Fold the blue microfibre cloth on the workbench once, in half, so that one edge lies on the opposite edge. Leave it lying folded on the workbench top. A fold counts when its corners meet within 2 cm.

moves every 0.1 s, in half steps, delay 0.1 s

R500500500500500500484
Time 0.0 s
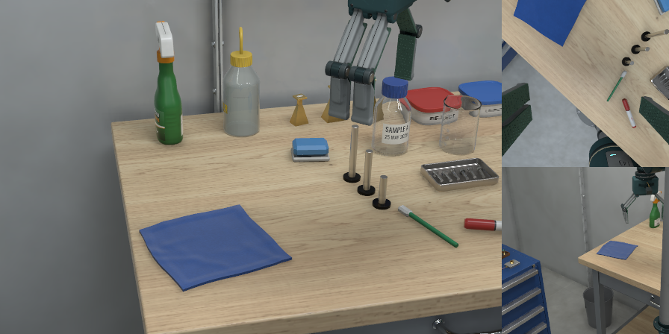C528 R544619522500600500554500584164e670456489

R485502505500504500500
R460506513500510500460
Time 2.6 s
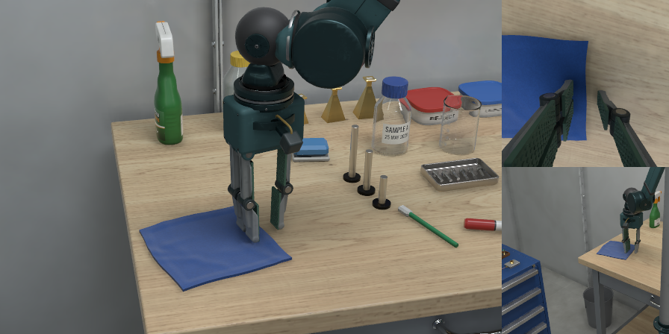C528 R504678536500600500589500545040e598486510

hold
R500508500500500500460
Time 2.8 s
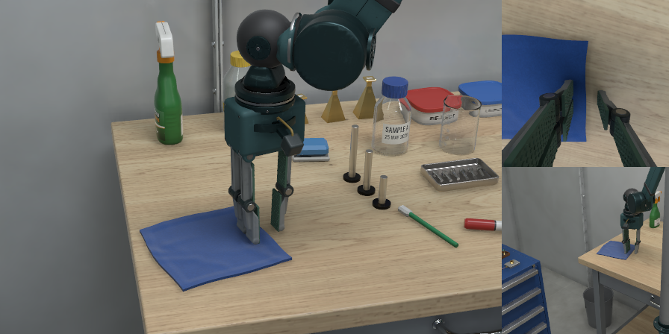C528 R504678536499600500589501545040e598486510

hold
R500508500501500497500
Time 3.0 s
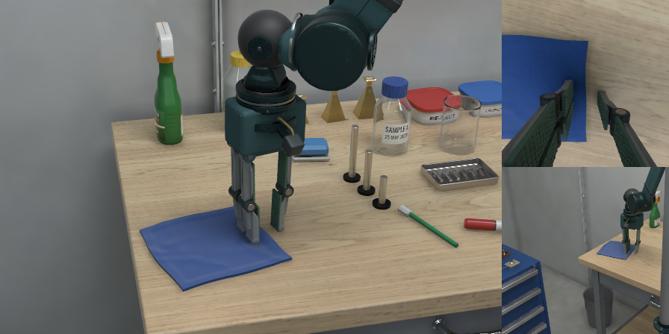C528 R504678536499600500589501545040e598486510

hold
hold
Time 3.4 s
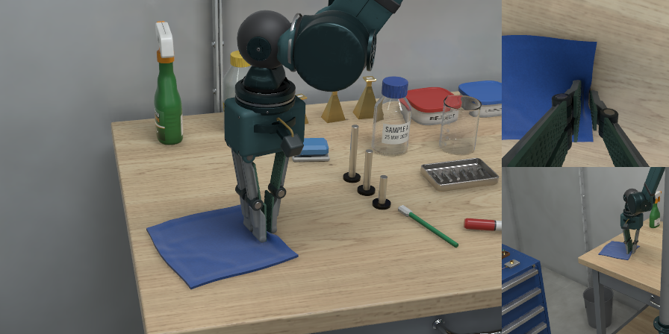C528 R504679536499600500589501545005e598487510

hold
hold
hold
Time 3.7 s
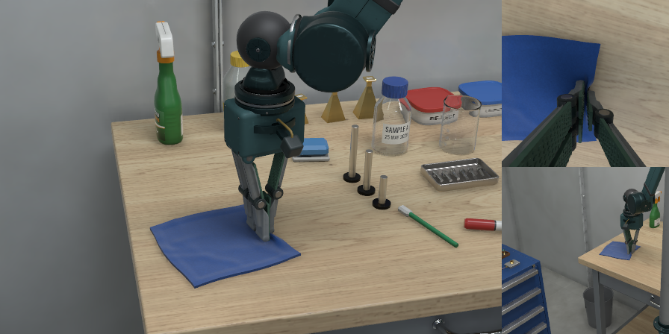C528 R504679536499600500589501545004e597487510

R497480499501500497500
R494458496504500494500
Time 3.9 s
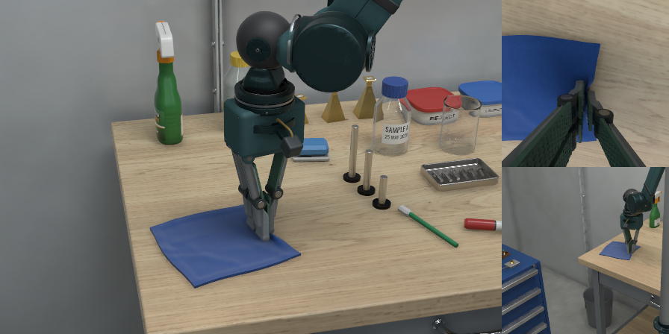C528 R503677536500600500589500545003e598486510

R489448494505500491500
R481446491506500489500
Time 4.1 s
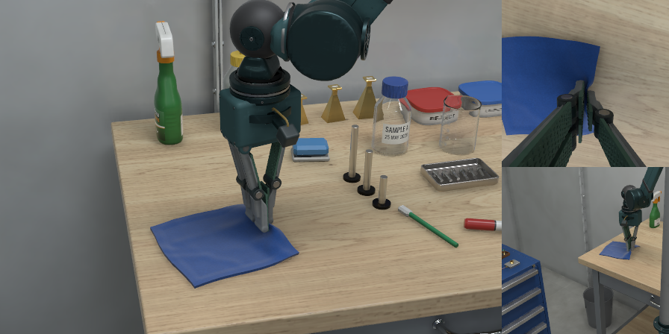C528 R502671536503600502589496544003e601484508

R472450486506500489500
R466456482506498489500
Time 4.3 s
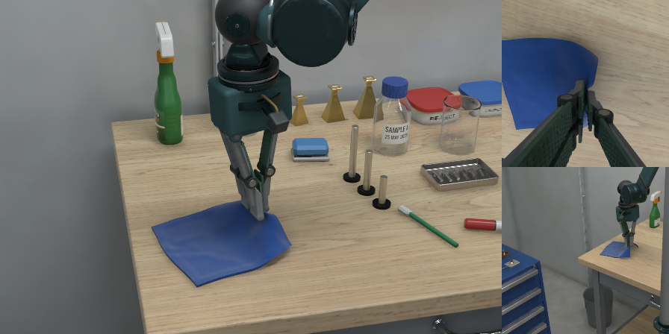C528 R500667535507600503589493544003e601484507

R461466480506498489500
R457476477506500489500
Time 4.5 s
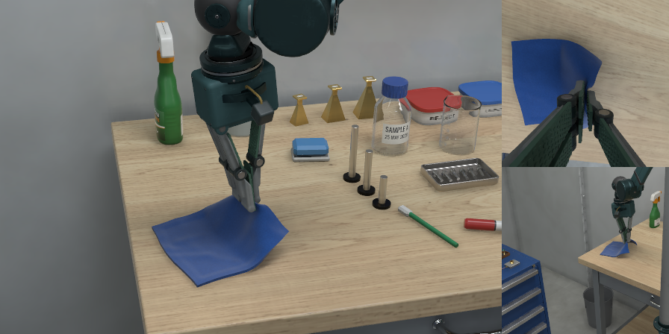C528 R497662533511599505589488545003e600484505

R472488486506500493500
hold
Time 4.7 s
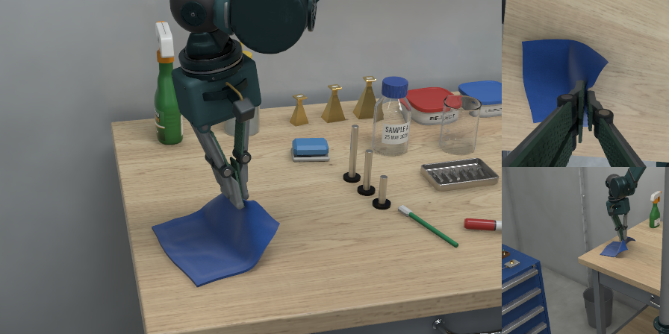C528 R492660530516598508588482544003e597486502

hold
hold
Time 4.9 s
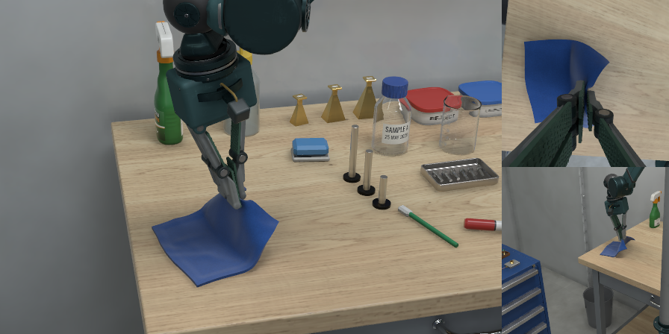C528 R492660530515599508588483544003e597486502

hold
hold
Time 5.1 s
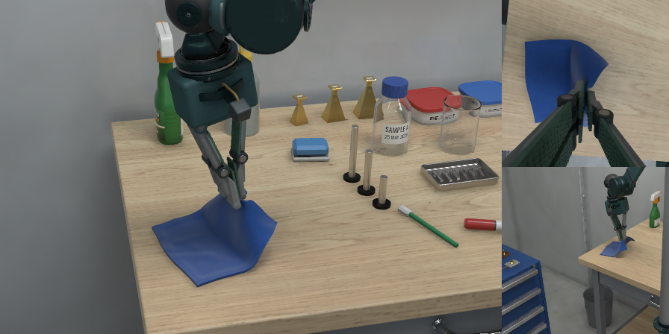C528 R492660530515599508588483544003e597486502

hold
hold
R475500487501500497500
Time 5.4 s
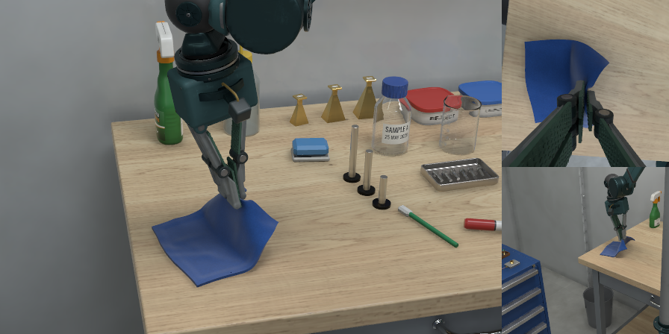C528 R492660530515599508588483544003e597486502

R450500476503500492500
R444510472507500486500
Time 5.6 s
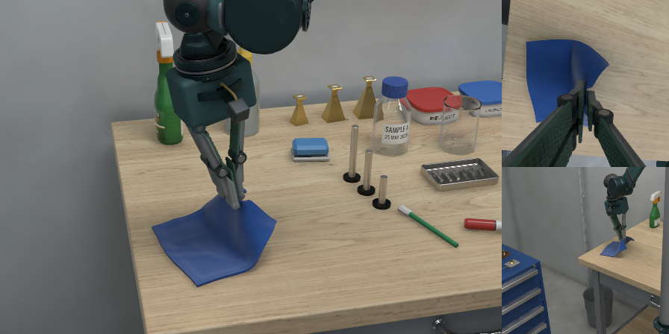C528 R488660528516598508588482544003e593489501

R455520476508500483500
R463528481509498485500
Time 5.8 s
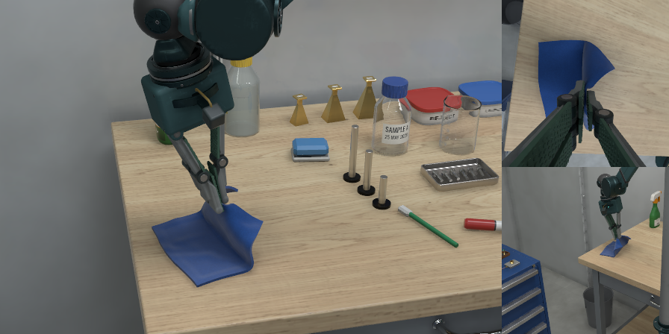C528 R483661526522597511587475543003e586495499

R472534486506498489500
R480536489505500491500
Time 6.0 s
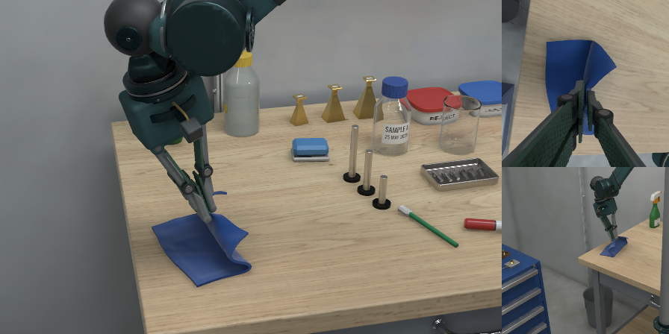C528 R479665524528595514585469543003e580500498

R484536494506500493500
R489534496504500494500
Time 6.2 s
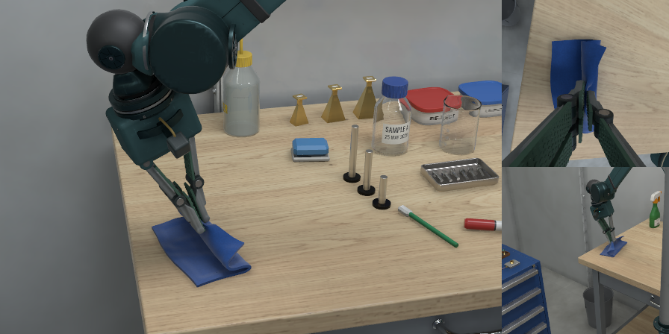C528 R477669523531594516584466543003e576504497

R494528496502500495540
R497514497501500497540
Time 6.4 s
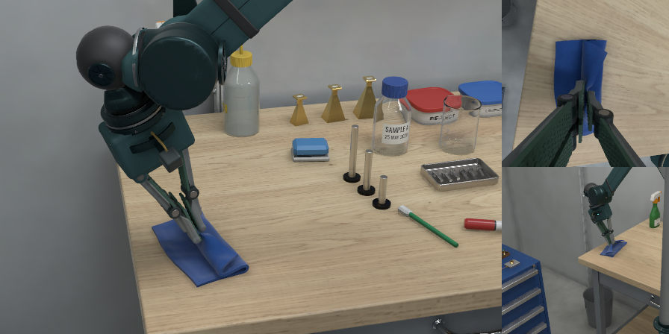C528 R476672522532593517583464542003e574506497

R497504499500500500540
R500500500500500500540
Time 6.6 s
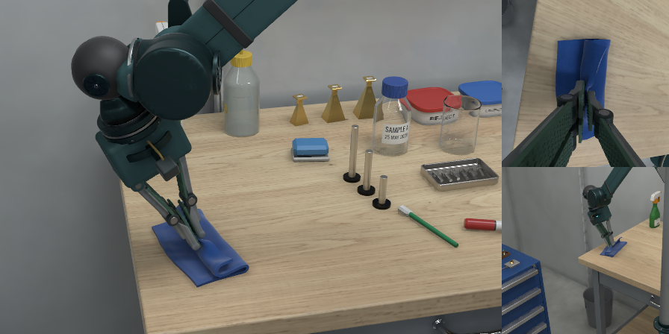C528 R475674522533593517583463542007e573508497

R500500500500500500532
hold
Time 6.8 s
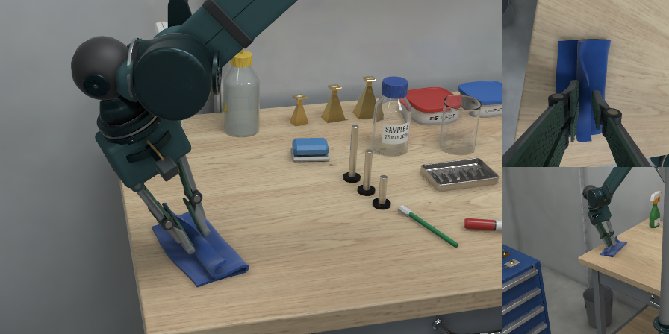C528 R475674522533593517583463542042e573508497

hold
hold
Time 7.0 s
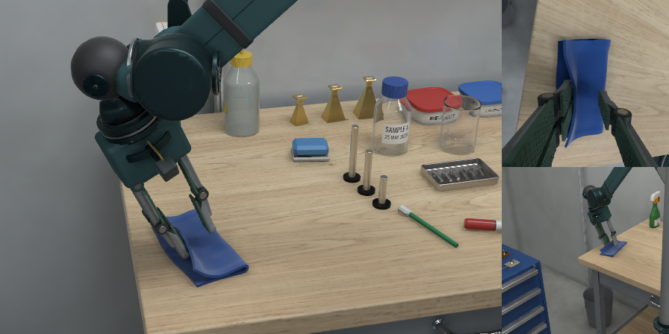C528 R475673522533593517583463542045e573508497

hold
hold
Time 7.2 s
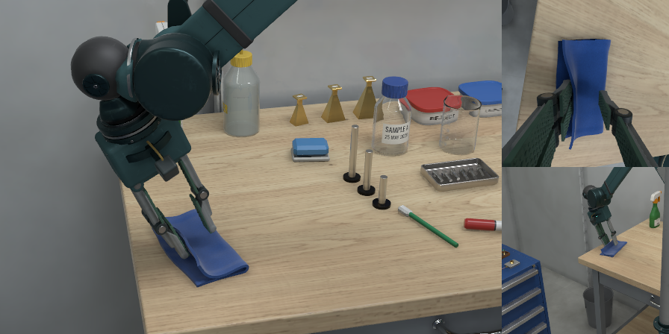C528 R475673522533593517583463542045e573508497

hold
hold
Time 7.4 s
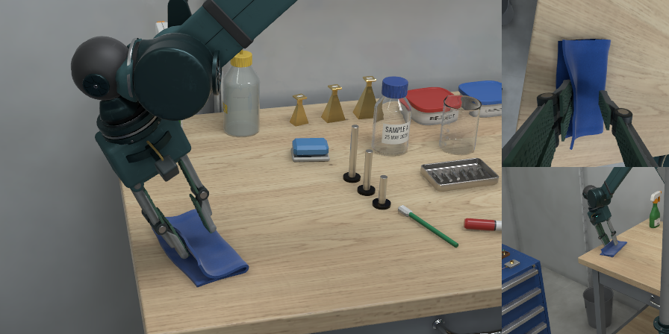C528 R475674522533593517583463542045e573508497

hold
hold
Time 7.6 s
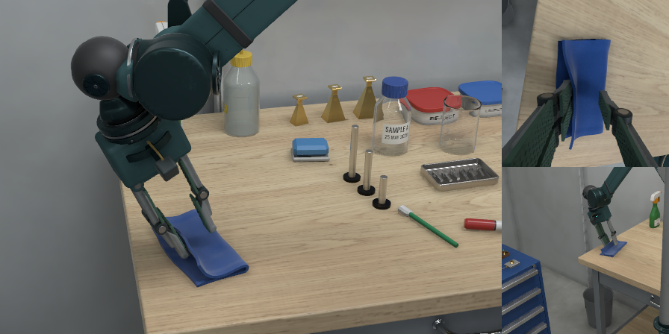C528 R475673522533593517583463542045e573508497

R494490496500500500505
R486480493500500500515
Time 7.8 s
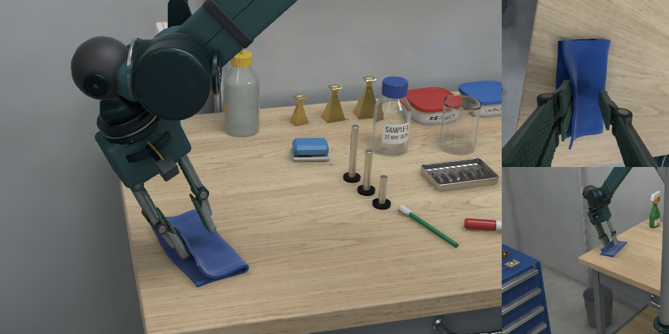C528 R475673522533593517583463542045e573508497

R477466488
R471452484500500500540
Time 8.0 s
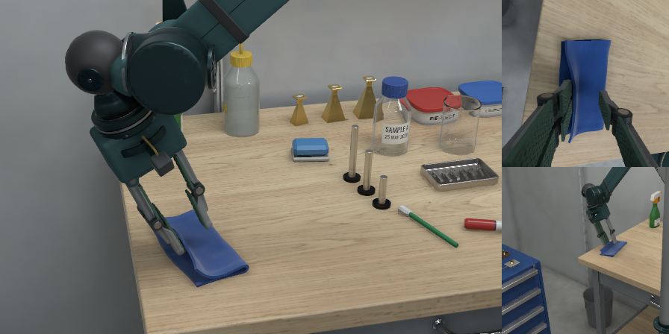C528 R472669521533593517583463542045e573507496

R468430481500500500540
R467416484500500500540
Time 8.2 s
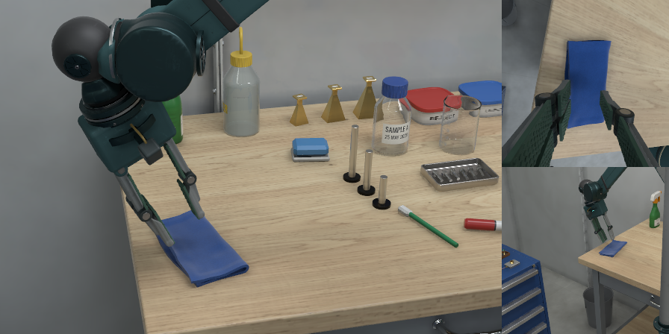C528 R469661518534593517583462542067e575506495

R473416488500500500540
R481426491501500502540
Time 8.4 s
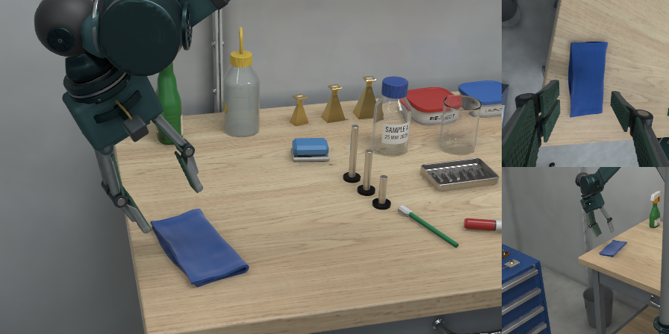C528 R466652517534593517583462542085e577504494

R491456495501498502540
R497486499500498500540
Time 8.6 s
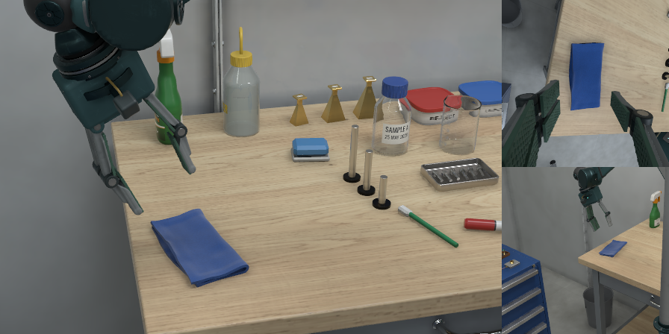C528 R464646516533593517583463542092e578502493

R501502502500500500538
hold
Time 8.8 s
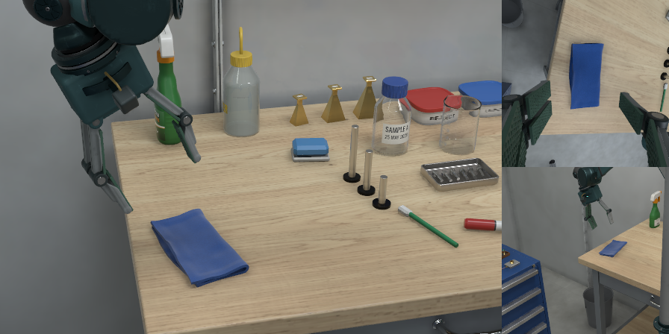C528 R464646516533593517582463542128e578502493

hold
R498500501
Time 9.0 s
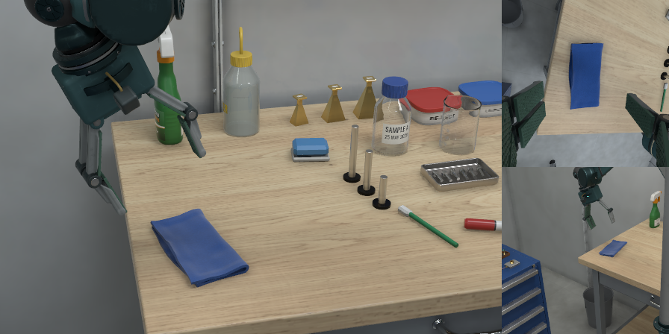C528 R464646516533593517583463542130e578501493

hold
R500500500
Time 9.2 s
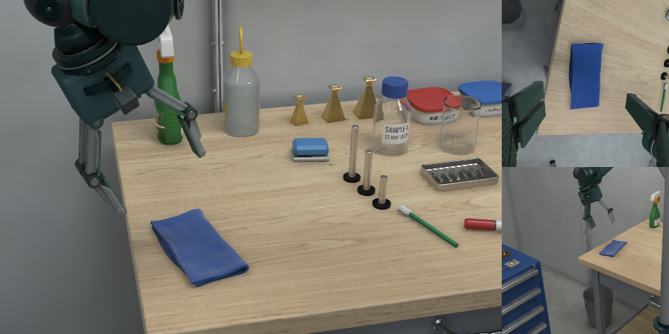C528 R464646516533593517583463542130e578502493

hold
hold
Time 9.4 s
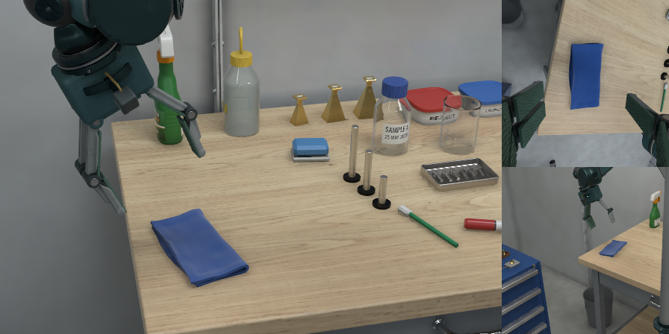C528 R464646516533593517583463542130e578502493

hold
hold
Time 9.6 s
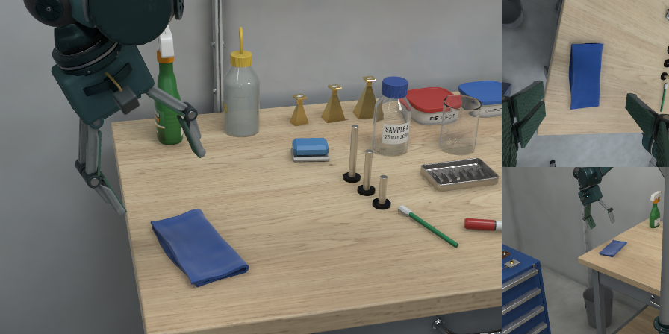C528 R464646516533593517583463542130e578502493

done
